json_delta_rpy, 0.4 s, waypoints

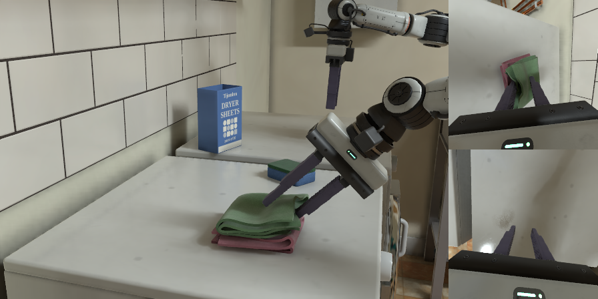R 590 -240 115, 5 0 -100, 0 -100 0, 44. L 599 431 53, 71 2 -71, 71 2 71, 36. Camera 458 1161 358, 30 -92 -27, -95 -31 0

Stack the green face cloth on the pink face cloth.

{"right": {"position": {"x": 0.0, "y": 0.2, "z": 0.0}}, "left": {"position": {"x": -36.1, "y": -0.9, "z": 60.9}, "rotation": {"roll": 0.0, "pitch": 0.0, "yaw": 0.1}}}
